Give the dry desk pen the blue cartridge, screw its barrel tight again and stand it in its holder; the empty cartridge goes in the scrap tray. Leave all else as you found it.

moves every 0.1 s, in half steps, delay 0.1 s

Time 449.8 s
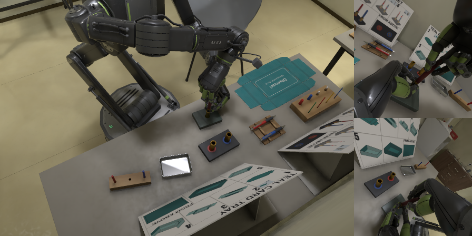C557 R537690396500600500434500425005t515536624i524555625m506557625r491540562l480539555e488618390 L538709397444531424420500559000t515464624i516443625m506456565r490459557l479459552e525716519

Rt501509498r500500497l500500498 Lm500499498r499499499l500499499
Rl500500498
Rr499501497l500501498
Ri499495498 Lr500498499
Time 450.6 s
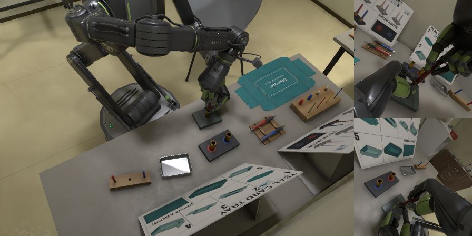C557 R537690396500600500435500424004t515537624i524555625m506557625r490541557l479541551e488618390 L538708397444531424420500559000t515464624i516443625m507454563r490457556l478458551e525716519

R496496501500470500500r500501499
R496496501500454500500t501511496e483478492
R498496501500444500500r500501499
R498496501500440500500
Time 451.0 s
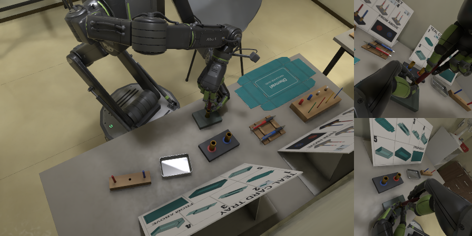C557 R537690396500600500457500410004t515537624i524556626m506557625r490542556l478542551e486615388 L538708397444531424420500559000t515464624i516443625m507454563r490457556l478458551e525716519

R498498501500440500500
R498498501500438500500
R498498501502438499500e462504460
R498498501501440498500
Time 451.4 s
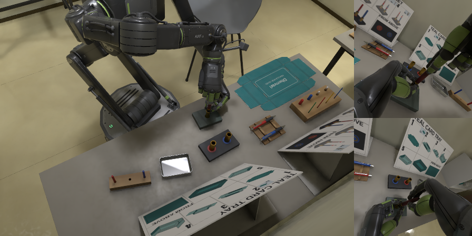C557 R537690396499600500503500400004t515537624i524556626m506557625r490543556l478542551e479612383 L538708397444531424420500559000t516464624i516443625m507454563r490457556l478458551e525716519

R498498501499440498500
R498496501500438500500
R498496501500438500500
R498498499500440500500
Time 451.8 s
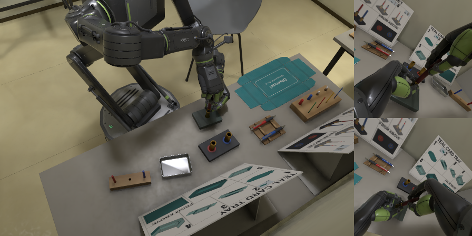C557 R537690396500600500548500412004t515537624i524556626m506557625r490543556l478542551e470612375 L538708397444531424420500559000t516464624i516443625m507454563r490457556l478458551e525716519

R498498501500440500500e450504470
R500498500502440499500
R501496502502438499500
R498496501499438498500e454510475
